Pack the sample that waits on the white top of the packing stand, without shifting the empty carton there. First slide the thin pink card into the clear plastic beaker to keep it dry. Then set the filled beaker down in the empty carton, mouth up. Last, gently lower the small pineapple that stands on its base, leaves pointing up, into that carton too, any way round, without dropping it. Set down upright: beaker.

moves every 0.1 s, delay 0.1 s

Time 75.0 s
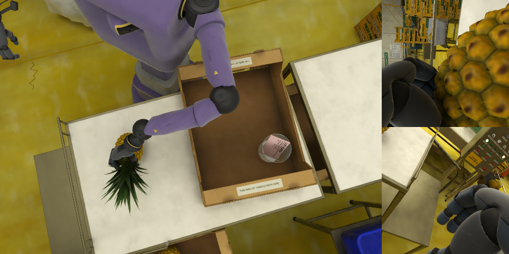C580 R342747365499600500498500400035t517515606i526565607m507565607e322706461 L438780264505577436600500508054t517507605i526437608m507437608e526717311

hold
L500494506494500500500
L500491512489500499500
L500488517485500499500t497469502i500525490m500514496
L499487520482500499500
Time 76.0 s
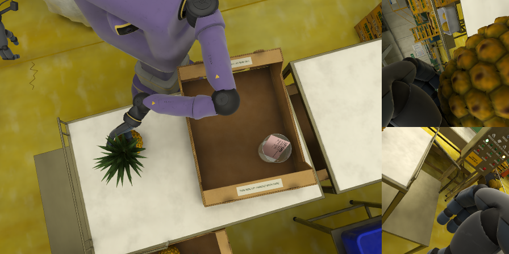C580 R342747365499600500498500400035t517515606i526565607m507565607e322706461 L438769278507534406600501508054t519506606i526437608m507437608e527725312

L510472501481499498500e503497501
L515469494481499498500e509494502
L518468491482500498500e514493504
L524464490484501499500e523489507
L530462492488501499500
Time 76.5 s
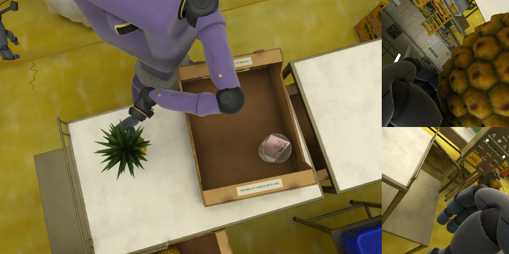C580 R342747365499600500498500400035t517515606i526565607m507565607e322705461 L446754274508504400600501508054t519506606i526437608m507437608e534722313

L536465495493502499500
L539462495496503499500
L540464496497504499500
L539465496498504499500t494469501i500524491m500513496
L539464496498503500500
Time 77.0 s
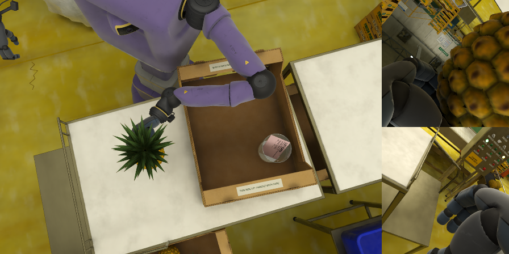C580 R343747365499600500498500400035t517515606i526565607m507565607e322706461 L466737271502496400600500502053t519506606i526437608m507437608e559718327

L538464496498503500500
L538465496498504499500
L539464496497504499500
L539465496497503499500
L538467496498503499500
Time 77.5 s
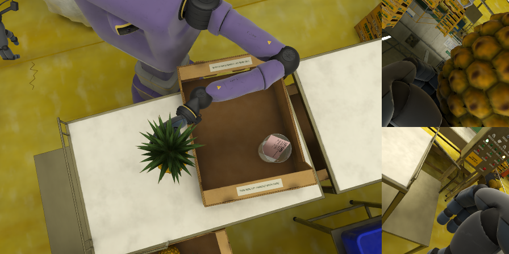C580 R343747365499600500498500400035t517515606i526565607m507565607e322706461 L487719268496492400600500496053t519505606i526437608m507437608e576722347

L535472498498504500500
L532478501498505500500
L529484503498505500500
L527491505497506500500t493469501
L524498507497507500500
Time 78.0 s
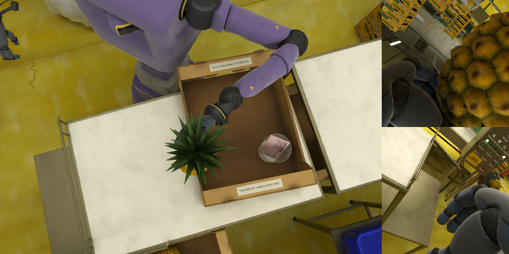C580 R343747365499600500498500400035t517515606i526565607m507565607e322706460 L505711268485489402599501485053t519505606i526437608m507437608e583721361

L523501508497507500500
L524503510497508500500
L529511514497511500500
L533519516497513500500
L529518515498512500500
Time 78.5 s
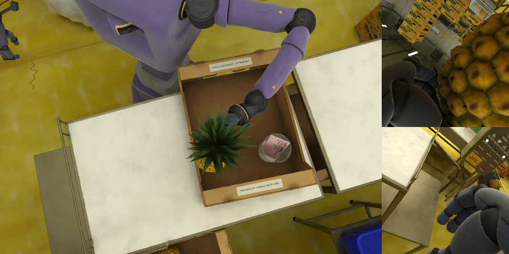C580 R343747365499600500498500400035t517515606i526565607m507565607e322706460 L521718274468484407595501467053t519505606i526437608m507437608e586712373

L520511512498508500500
L508504507499504500500
hold
L498496502
Lt492469501
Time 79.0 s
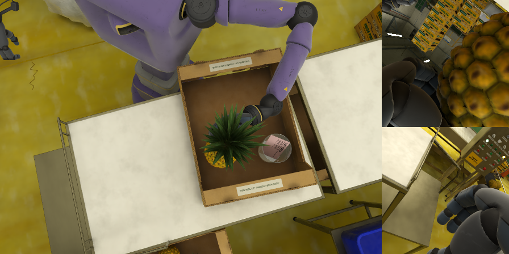C580 R343747365499600500498500400035t517515606i526565607m507565607e322706460 L524721276463483409593501462053t519505606i526437608m507437608e586711375

L500499502
L499509502500501499500
L498521503501501499500
L497532503502501498500
L497537503502502498500
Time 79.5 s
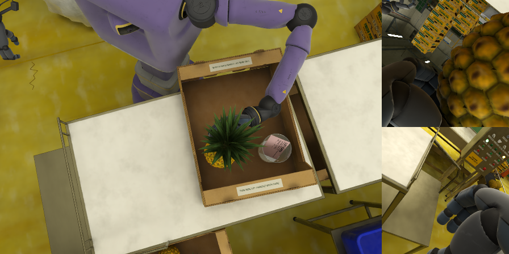C580 R343747365499600500498500400035t517515606i526565607m507565607e322706460 L524731276462485409592500461053t519505606i526437608m507437608e586713373

L498539503502502499500
L499538503502501499500
L499538503
L498536502
L498534502e496511484
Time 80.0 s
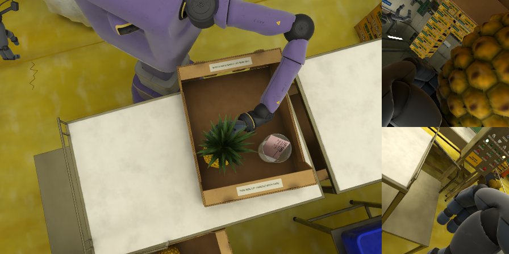C580 R343747365499600500498500400035t517515606i526565607m507565607e322706460 L524753276460488409592500460053t519505606i526437608m507437608e585718366

L499530502e496510485
L499523502e497508486
L499515502
L499510502
L499509502
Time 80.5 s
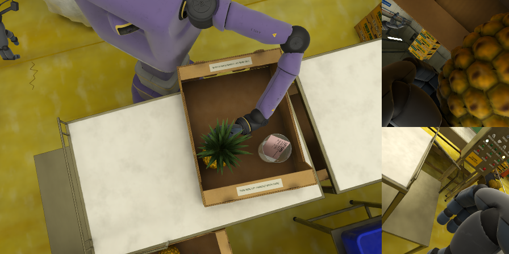C580 R343747365499600500498500400035t517515606i526565607m507565607e322706460 L524767276460488409592500460053t519505606i526437608m507437608e583721360

L499508502
L499507502
L499503502
hold
L501500502
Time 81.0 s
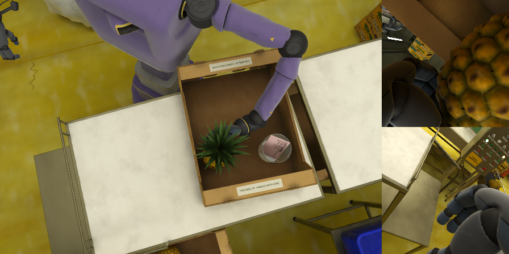C580 R343747366499600500498500400035t517515606i526565607m507565607e322706460 L523770276460488409591500460053t517505606i526436608m507436608e582722357

hold
Rt500494500i500507500m500507500 L501502502500500500500t496479502i500518494m500510498
Rt500482500i500519500m500519500 Lt498494501i500505499m500503499
Rt500474498i500529498m500529498 Lt500501500i500499500m500499500
Rt500469493i500535490m500531492 L502501502t501503500i500497500m500497500
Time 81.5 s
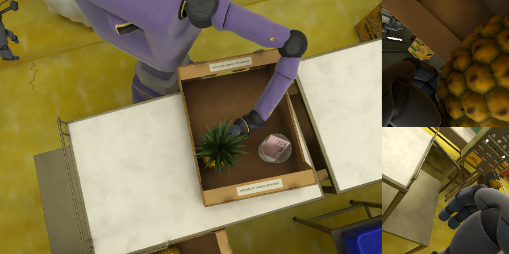C580 R342747366499600500498500400066t517500606i526582607m507582607e322706460 L523770276460488409591500460056t516507605i526435608m507435608e582722357

Rt499472488i500529487m500530486 Lt501504499i500494499m500494499
Rt500478486i500520487 Lt501513494i500470497m500471497
Rt500488490m500511492 Lt503523485i500459489m500460490
Lt500523481i500455479m500458482
Rt501498497 Lt500513489i500476484m500477486
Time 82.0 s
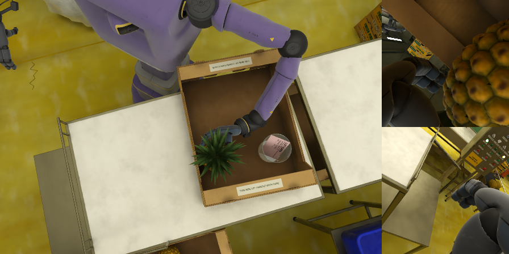C580 R343747365499600500498500400083t517470591i526612593m507612593e322706460 L524771277460488409591500460083t518525596i526395600m507395600e582722357

Lt499506494i500491492
Li500500499m500500499
hold
hold
hold
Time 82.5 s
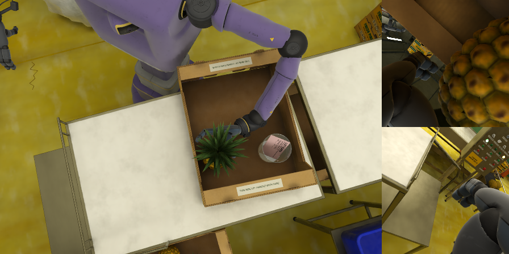C580 R343747365499600500498500400083t517469590i526613592m507613592e322706460 L524771276460488409591500460083t517531590i526387592m507387592e582722357

L501498503
L507497509
L514496518
L518495528
L518492534
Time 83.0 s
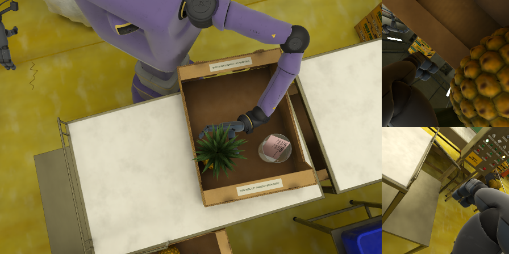C580 R343747365499600500498500400083t517469590i526613592m507613592e322706460 L529769285460488409592500460083t517531590i526387592m507387592e584720363

L517482536
L516470533e508483544
L514458528
L511450522
L509447519
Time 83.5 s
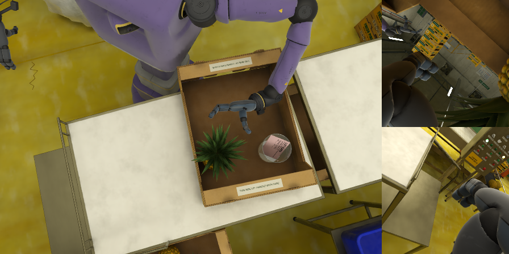C580 R343747366499600500498500400083t517469590i526613592m507613592e322705460 L537750300460489409592500460083t517531590i526387592m507387592e587709386

L508446517
L508447515
L506451512
L504460509
L503472506
